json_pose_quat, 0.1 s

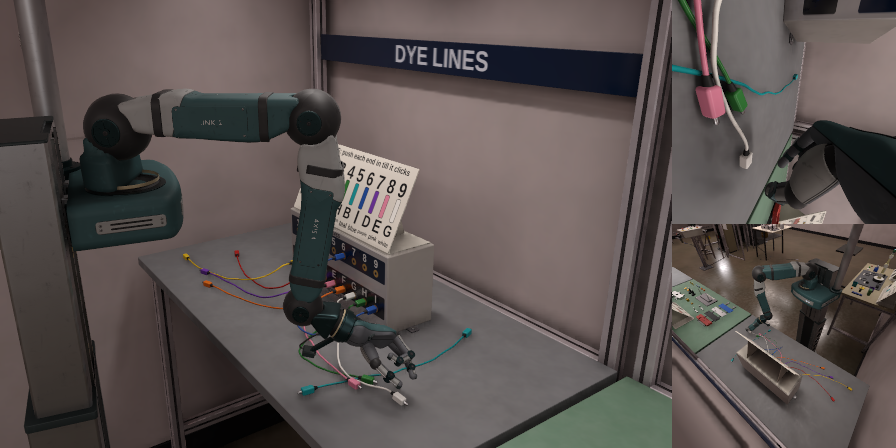R 509 -239 61, 29 -74 -61, 94 35 3, 14, tips 15 27 125, 15 67 126, 6 44 75. Base. Camera 27 -1151 737, 34 88 -34, 93 -36 -1
{"arm": {"position": [0.509, -0.239, 0.061], "rotation": [0.372, 0.514, 0.733, -0.243], "gripper": 0.014, "thumb": [0.015, 0.027, 0.125], "index": [0.015, 0.067, 0.126], "middle": [0.006, 0.044, 0.075]}, "base": [0.000, 0.000, 0.000]}

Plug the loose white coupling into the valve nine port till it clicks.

{"arm": {"position": [0.512, -0.242, 0.052], "rotation": [0.368, 0.518, 0.733, -0.242], "thumb": [0.015, 0.026, 0.125], "index": [0.014, 0.067, 0.126], "middle": [0.006, 0.044, 0.074]}, "base": [0.000, 0.000, 0.001]}
